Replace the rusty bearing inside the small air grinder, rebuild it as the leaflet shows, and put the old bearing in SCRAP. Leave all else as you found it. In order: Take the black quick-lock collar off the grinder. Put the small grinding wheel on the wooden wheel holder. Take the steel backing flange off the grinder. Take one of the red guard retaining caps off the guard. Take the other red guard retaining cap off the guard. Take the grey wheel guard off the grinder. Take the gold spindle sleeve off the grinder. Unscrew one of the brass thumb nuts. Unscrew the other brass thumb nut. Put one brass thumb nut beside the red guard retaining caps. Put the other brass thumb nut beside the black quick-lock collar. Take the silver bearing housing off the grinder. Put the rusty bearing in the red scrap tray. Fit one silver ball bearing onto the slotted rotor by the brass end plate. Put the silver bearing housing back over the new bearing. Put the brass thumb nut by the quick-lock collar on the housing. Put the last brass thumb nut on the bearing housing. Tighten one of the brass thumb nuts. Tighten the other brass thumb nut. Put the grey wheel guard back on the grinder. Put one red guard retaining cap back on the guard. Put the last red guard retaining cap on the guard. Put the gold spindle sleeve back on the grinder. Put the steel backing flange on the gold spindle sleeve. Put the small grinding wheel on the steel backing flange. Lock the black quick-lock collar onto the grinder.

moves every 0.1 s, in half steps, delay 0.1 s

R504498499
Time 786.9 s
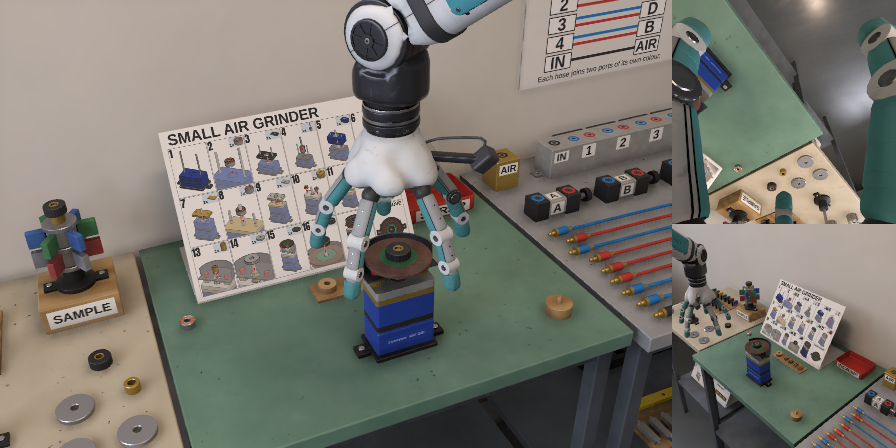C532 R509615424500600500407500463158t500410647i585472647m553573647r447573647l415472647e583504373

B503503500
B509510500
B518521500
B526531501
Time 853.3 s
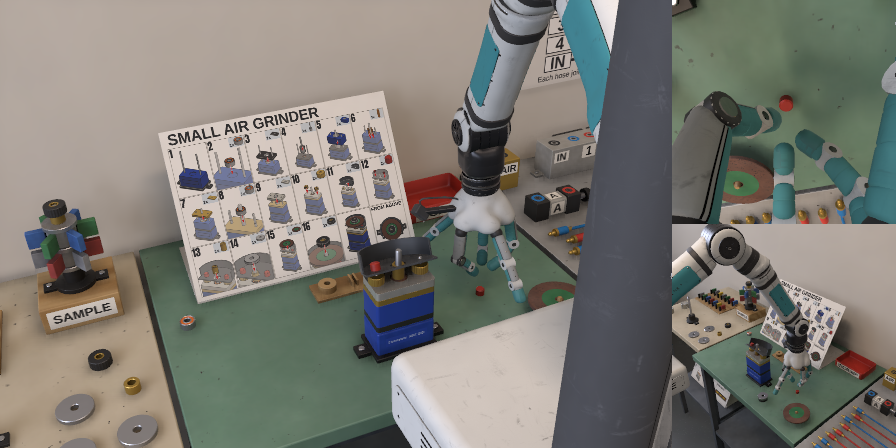C532 R550671500505600498567498574022t500481644i610464632m511515645r489515645l390464632e555527436

R486394491486410502500t500499501m501501501r499501501
R481398490484408502500t500504499i499501501m498497499r502498499l501500500
R478402487483408505500t500501500i501500499m500500501r500500501l498499498
R474408484483408507500t500499501l498499498
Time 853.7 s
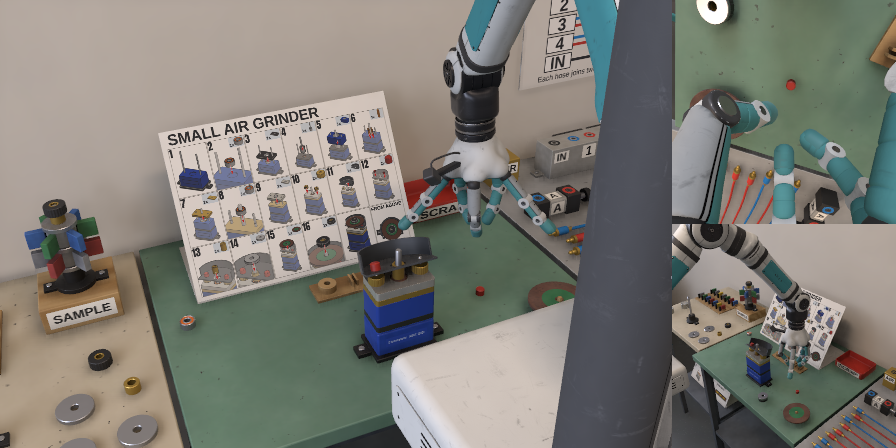C532 R546649497507599492507507599024t500480645i612464630m512517646r488517646l391465633e554517427

R474412483483408507500m501502501l498499498
R470416480482408509500r499501500l496499496
R466418479481408512500
R461422477481410512500l496499496
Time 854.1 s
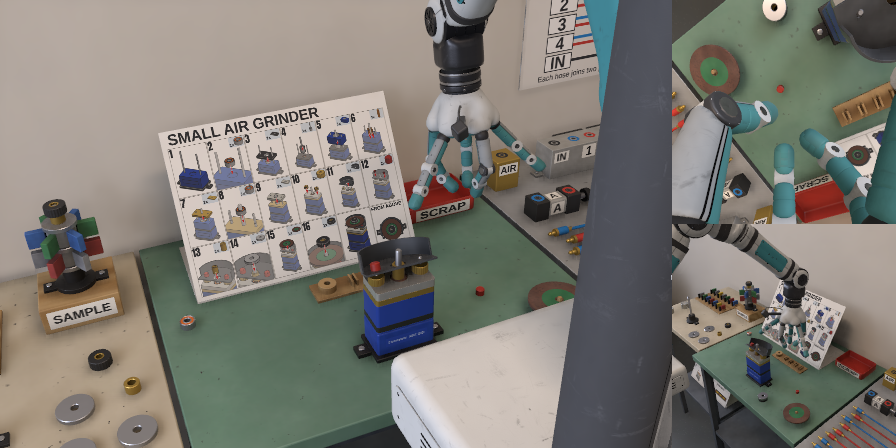C532 R540631493508599485442517580028t500478647i613463629m513518647r487518647l391464633e552511419

R457426474482410514500l497499498
R454432471483410516500
R448438467481410518500l496499496
R443446465480410519500l498499498
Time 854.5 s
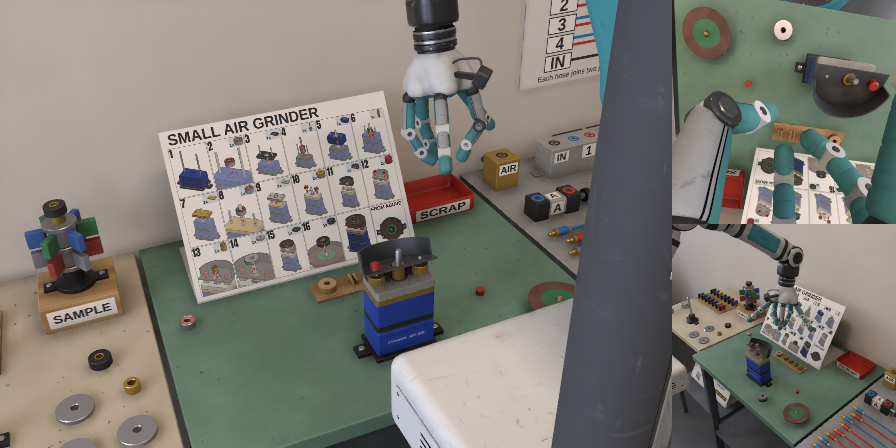C532 R528614487510597478402514515028t500478647i613463629m513518647r487518647l389464631e549507414

R435462461480410521500
R429486457480412521500
R429514457481412523500
R438546463480412525500
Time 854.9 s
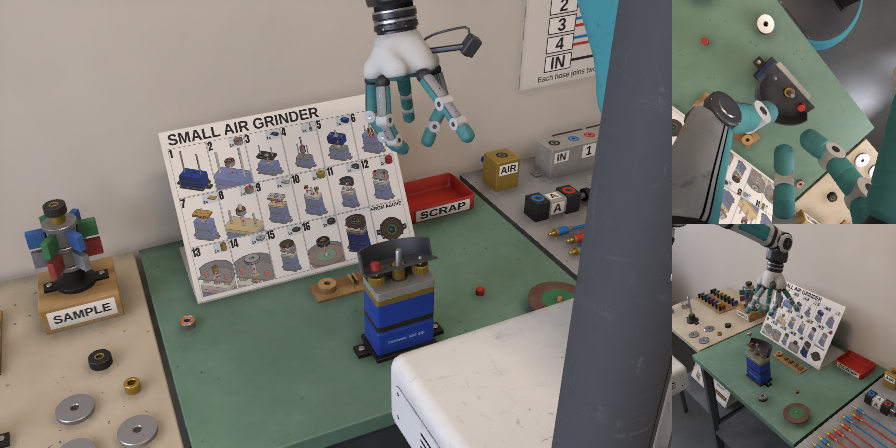C532 R515610479512595473409500458028t500478647i613463629m513518647r487518647l387463629e544507412

R451574470479412528500
R466592479479414528500
R479598485479418528500
R487598490481426527500
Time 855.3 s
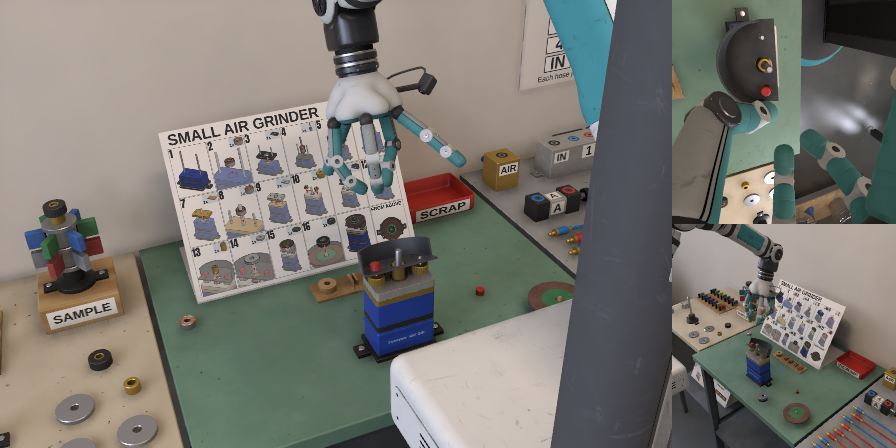C532 R505626474514593466455475414028t500478647i613463629m513518647r487518647l387463629e536515419

R495584493486440525500
R499562496492458518500
R501536497496474510500
R504514499
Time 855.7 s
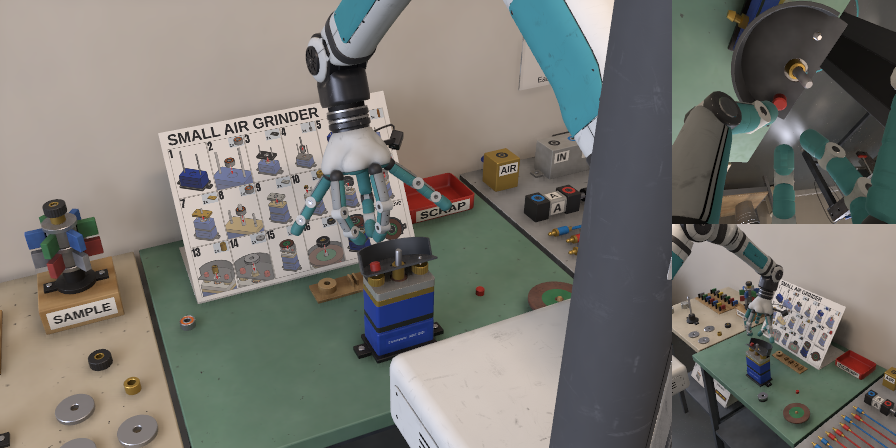C532 R503643473514591462496462407028t500478647i613463629m513518647r487518647l387463629e532523425

hold
hold
hold
R504510494t500503500m498497500r502497500
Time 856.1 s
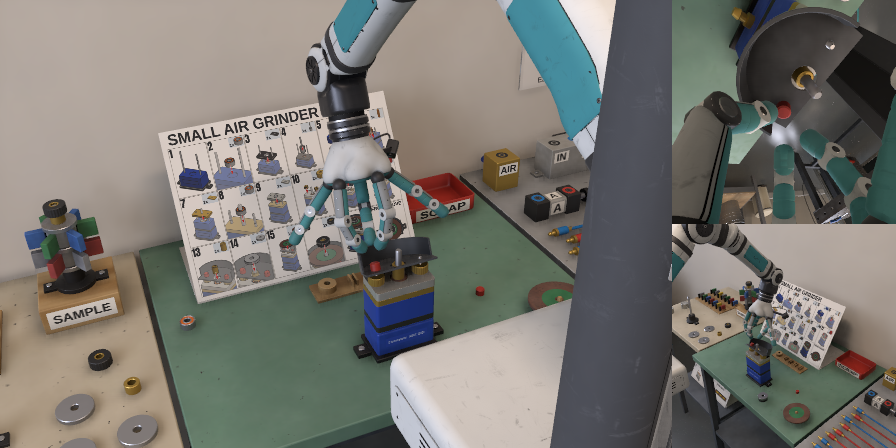C532 R503644472514591462499462407028t500478647i613463629m513518647r487518647l387463629e532523426

R504522490t500503499i499500501m499498499r501498499
R506528487498500501500t500507496i496501503m496495497r504495497l503501503
R507526486t500501500i499500500m500499500r501500500l499500500
R508522488t500504499i499500501m498497499r502497499l501501501
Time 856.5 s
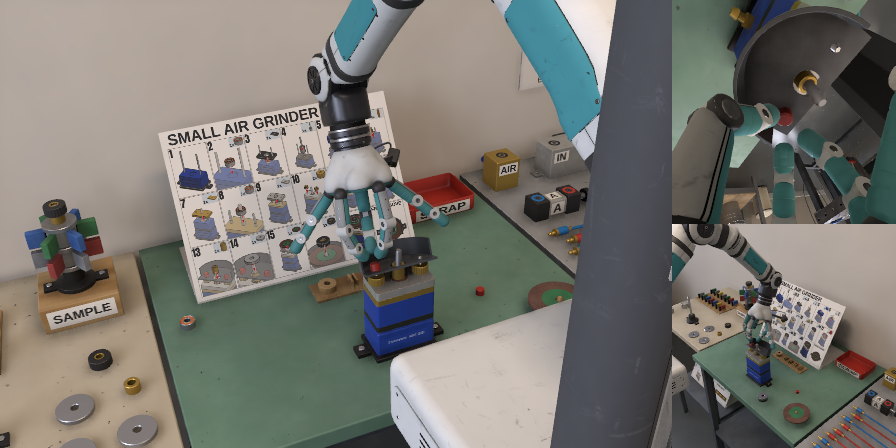C532 R504648471514591462499461408020t500483645i611464631m511515645r489515645l388463630e532524427

R505514491t500507497i496501503m496495497r504495497l503501502
R505506496t500498501i502500499m500501501r499501501l499500499
Rt500496502r498502502l496499496
Rt500494503m503503503l498499498
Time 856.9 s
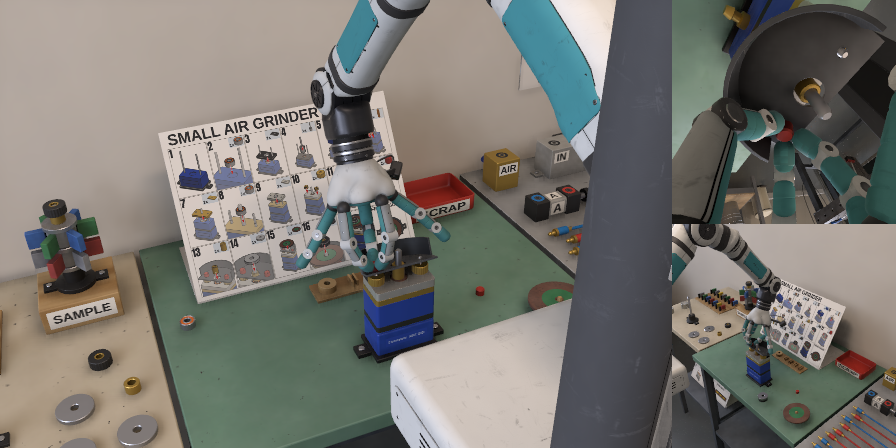C532 R505651469514591462499461408016t500485645i611464631m509513645r491513645l392465634e531525427

R502498499r499501501l496499496
Rt500501501m500500501r500500501
Rt500505500m498496500r503496500
Rm497496500
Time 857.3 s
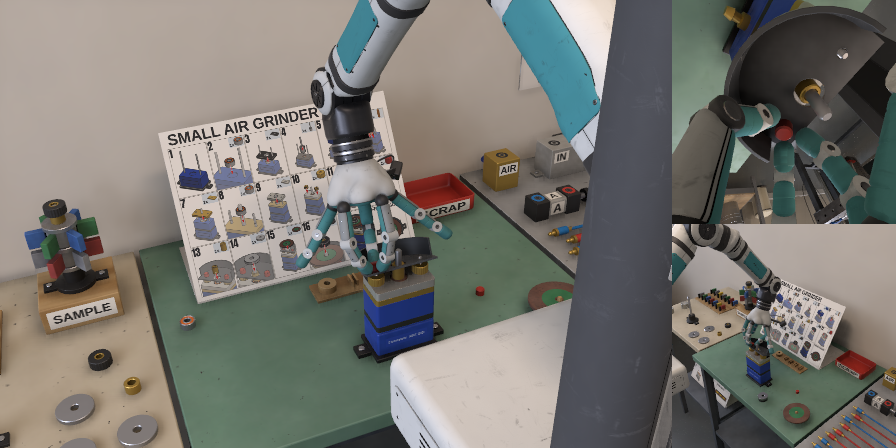C532 R504651469514591462498461408019t500483647i613464629m510514647r489515647l391465633e531525427

R503500497t500506500m497495500r503495500
Rt500505500m497496500r503496500
R503494497t500504498i499500501m498497498r502497498l497499497
R503490497t500507494i496501503m496494495r504494495l499500499
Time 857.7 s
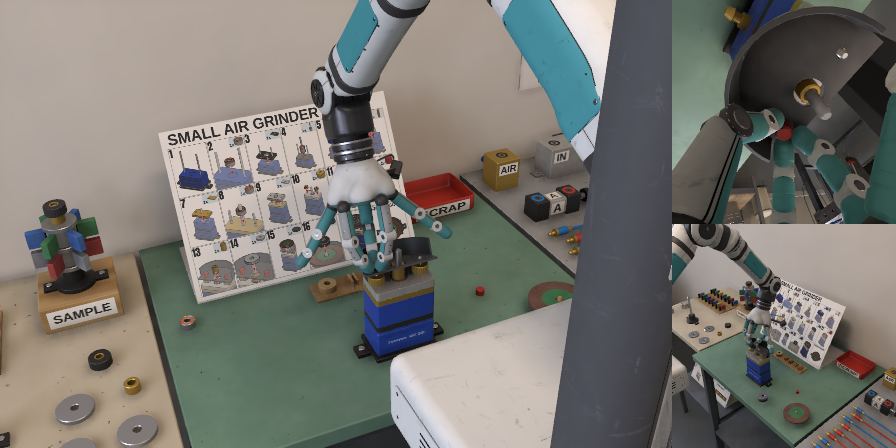C532 R504651469514591462499461408012t500486648i613464629m508511648r492511648l391465633e531525427

R503480497t500510493i493502506m495493494r505493494l503501502
R504468499l505501504
R502462499t500511494i494502505m494493495r506493495l505501504
R502462499i494502505r506493496l503501502
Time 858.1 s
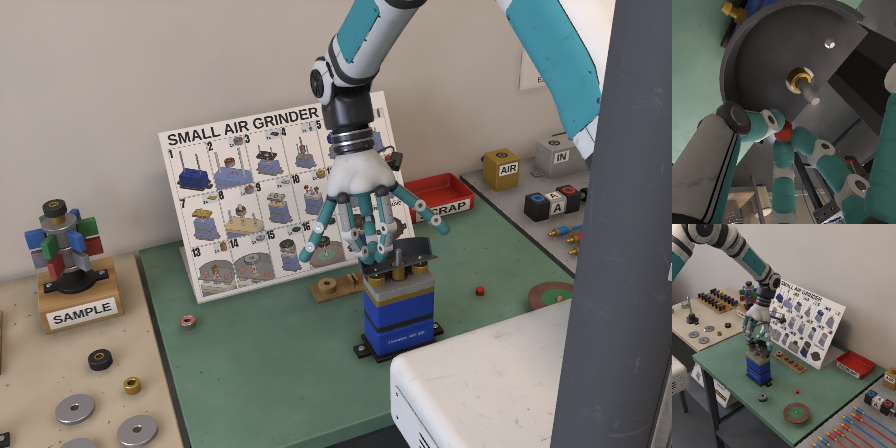C532 R504645469514591462499462408010t500487646i606466635m508510646r492510646l398467638e533522425

R504476499i494502505
Ri494502504l501501501
Rt500510495l503501502
hold
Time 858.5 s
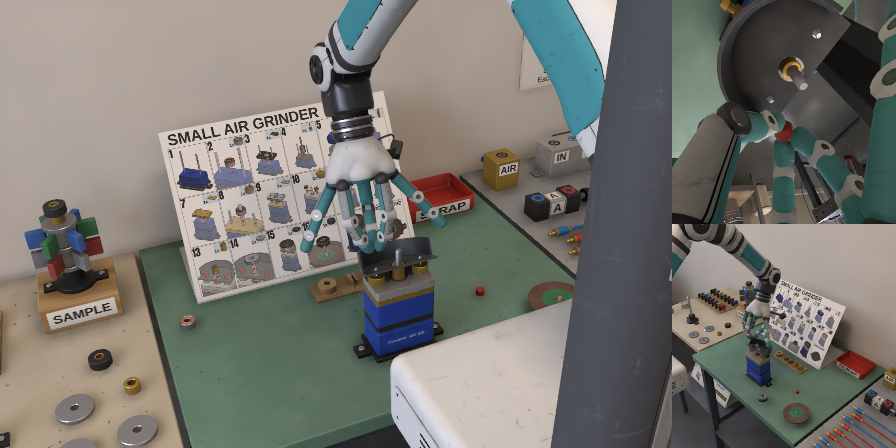C532 R505642469514591462498461408010t500487646i599468640m507511646r492511647l400468640e533520424

R503496501502502499500i496501502l502500501
R513484512504508499500i495501503m495493496l501500501
R528476526507516495500i495502503l501500501
R547484548512530493500
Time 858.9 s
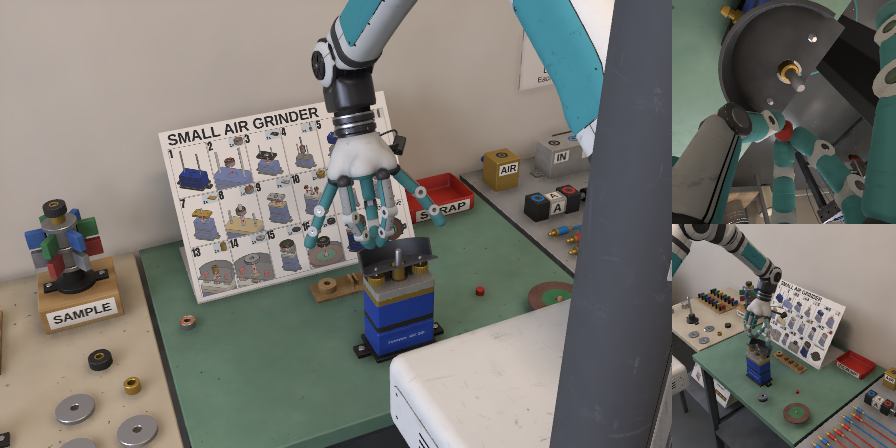C532 R507640472514592463492464407010t500487646i594469643m508511646r492511647l402468641e535519423

R561502566517540489500t500509495i497501501m495492495l499500499
R569520576521548487500
R569536576521552487500
R568548572523556488500i497501501r505493495
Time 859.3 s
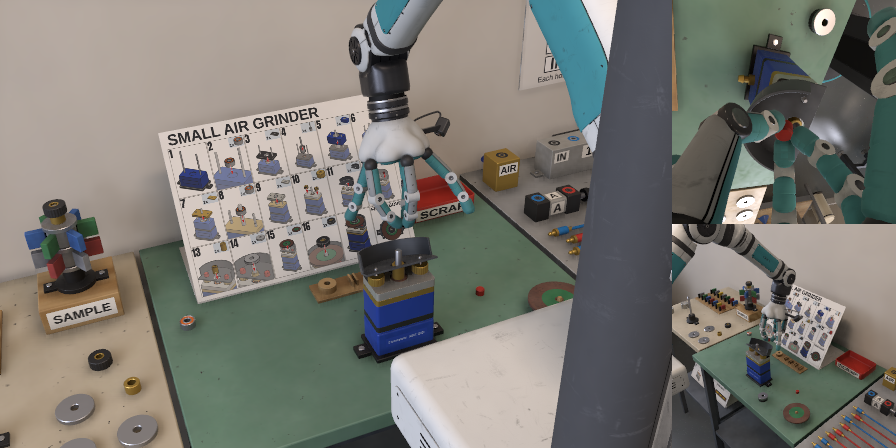C532 R520644488511595472458478412010t500487646i591470644m508511646r492511647l405469643e541522429

R562558568524558490500
R557566561522560491500
R555574557523560493500
R549582552522558496500
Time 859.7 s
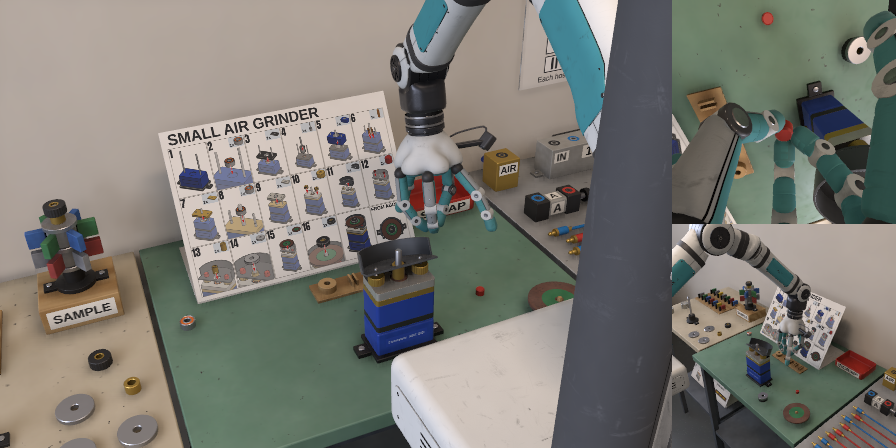C532 R533658502507598483423495436010t500487646i589471645m508510646r492511646l405469643e547530437

R542588546521558498500
R534594536519554499500
R528594527517548500500
R516582513513534501500
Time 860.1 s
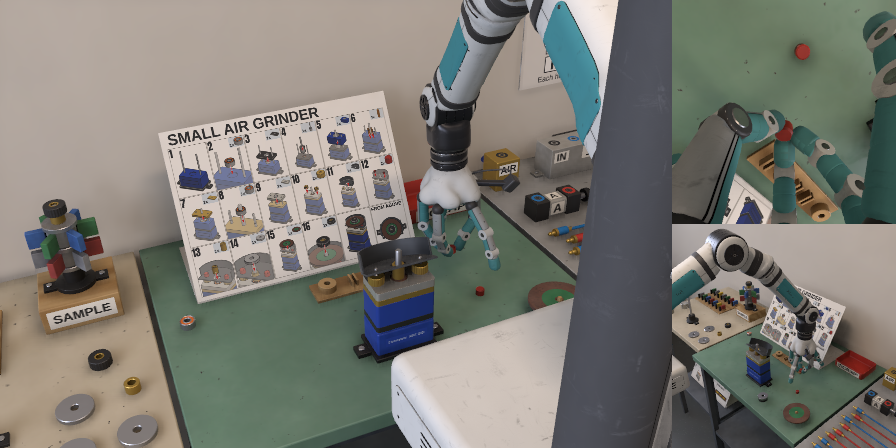C532 R541680511504600495403502474010t500487646i589471645m508510646r492511646l405469643e550542445

R507564506509522501500
R500542500504512500500
R501528497
R501512497
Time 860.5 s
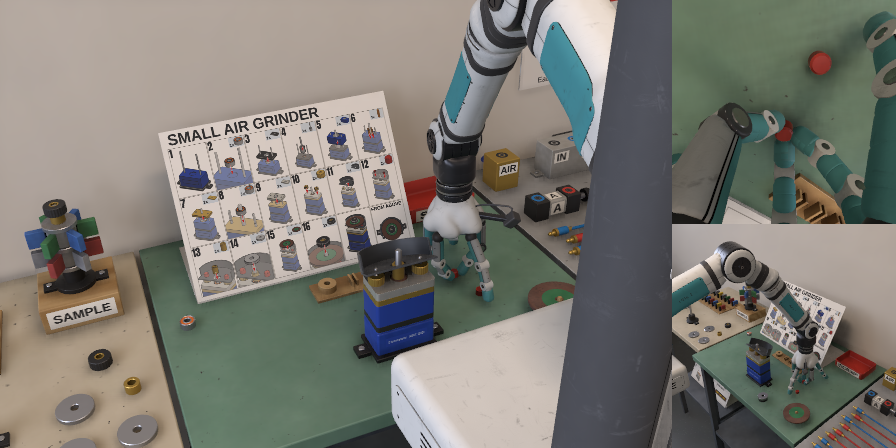C532 R541688512503600497402502482010t500487646i589471645m508510646r492511646l405469643e550548448

hold
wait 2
Rt500507496m496495497r503495497l496499497
Rt500502499m498498499r501498499l499499499
Rt500499500m500501500r500501500l499500500
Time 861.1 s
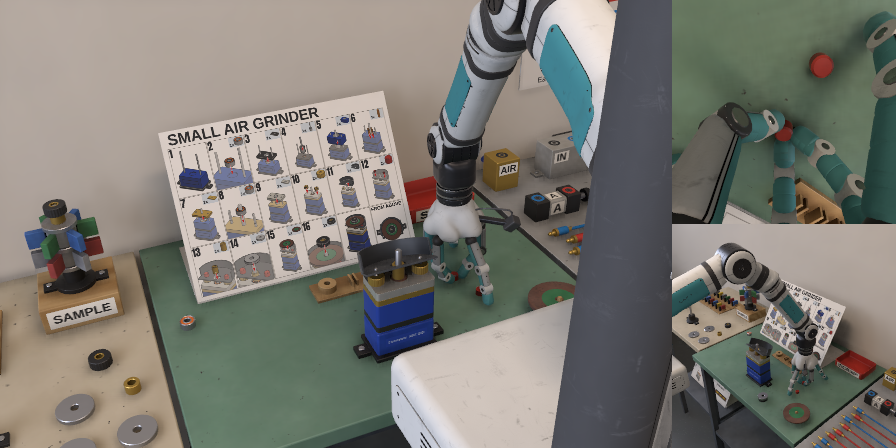C532 R541689512503600497402502481010t500486647i589471645m508510646r492511646l406470644e550549448

hold
Rm501501500r499501500
Rt500499500m501501500r499501500
Rt500497500i504499498m502503500r498503500l496499498
